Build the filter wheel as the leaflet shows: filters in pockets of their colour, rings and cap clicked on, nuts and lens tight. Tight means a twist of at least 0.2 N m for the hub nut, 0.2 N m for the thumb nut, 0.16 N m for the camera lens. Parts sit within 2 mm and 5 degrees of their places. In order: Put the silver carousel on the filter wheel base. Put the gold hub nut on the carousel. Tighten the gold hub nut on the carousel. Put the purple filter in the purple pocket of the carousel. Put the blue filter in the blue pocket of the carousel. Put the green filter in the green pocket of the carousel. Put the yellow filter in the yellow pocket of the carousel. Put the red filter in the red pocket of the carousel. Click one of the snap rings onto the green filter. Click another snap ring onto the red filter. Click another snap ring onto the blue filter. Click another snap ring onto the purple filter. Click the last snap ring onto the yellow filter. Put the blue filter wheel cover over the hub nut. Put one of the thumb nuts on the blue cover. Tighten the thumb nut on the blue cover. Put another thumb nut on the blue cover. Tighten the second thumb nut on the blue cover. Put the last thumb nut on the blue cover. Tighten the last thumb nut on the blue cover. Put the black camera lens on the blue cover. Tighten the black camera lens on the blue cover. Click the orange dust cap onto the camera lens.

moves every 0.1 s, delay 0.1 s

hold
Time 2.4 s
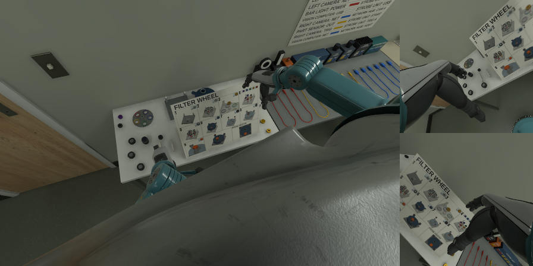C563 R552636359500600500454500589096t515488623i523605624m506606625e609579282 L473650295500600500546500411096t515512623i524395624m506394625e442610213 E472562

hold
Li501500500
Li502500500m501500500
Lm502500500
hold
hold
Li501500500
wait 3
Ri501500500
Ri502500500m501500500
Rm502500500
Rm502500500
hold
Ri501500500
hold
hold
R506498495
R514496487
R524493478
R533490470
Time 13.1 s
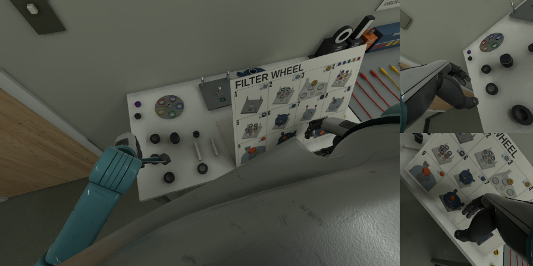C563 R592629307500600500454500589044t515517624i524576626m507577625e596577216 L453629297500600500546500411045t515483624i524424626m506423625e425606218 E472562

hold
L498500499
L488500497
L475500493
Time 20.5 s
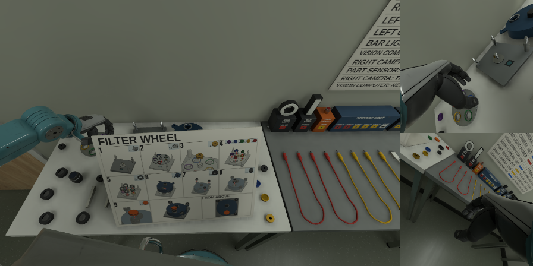C552 R618633230500600500519500598044t515517624i524576626m507577625e565581156 L415633346500600500482500402045t515483624i524424626m506423625e374570261 E510552

L487503505500514500500t500495500i500506500m501505500
L479504509500519500500t500495500m500505500
L475504511500523500500t500499500i500502500m500501500
L472503512500525500500t500489498i499506499m499505499
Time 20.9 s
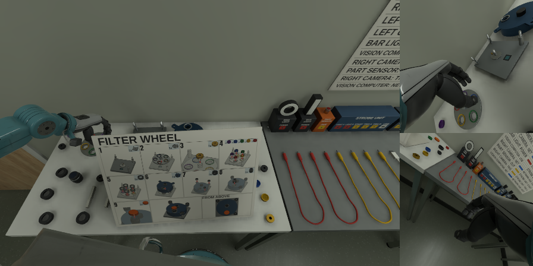C552 R618633230500600500519500598044t515517624i524576626m507577625e565581157 L410634348500600500464499407036t515479624i524429626m507428625e373566262 E510552

L472504511500526500500t500498500i500500499m500501500
L475504511500526500500t500492499i500504499m500505499
L479505510500523500500t500503501i500497501m500499501
L486508506500517500500m500499500
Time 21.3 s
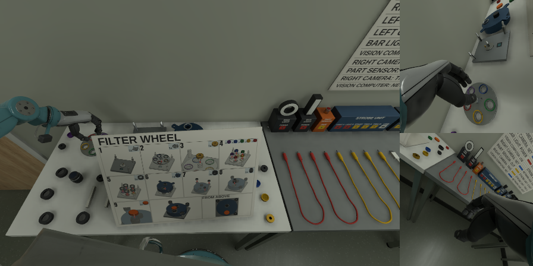C552 R618633230500600500519500598044t515517624i524576626m507577625e565581157 L398635353500600499433499426028t515474624i524432625m506430625e377569269 E510552

L493511502500509500500
L498510500i500499500
hold
hold
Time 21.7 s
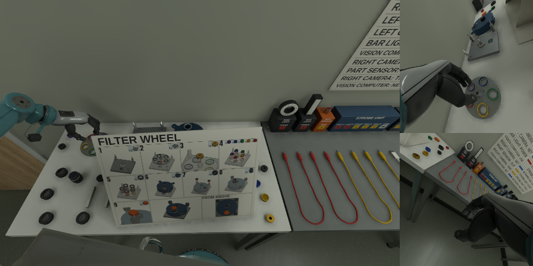C552 R618633230500600500519500598044t515517624i524576626m507577625e565581156 L394639355500600500422500437031t515476625i523430626m506430625e382573274 E510552

hold
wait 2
L499500501
hold
L499500501
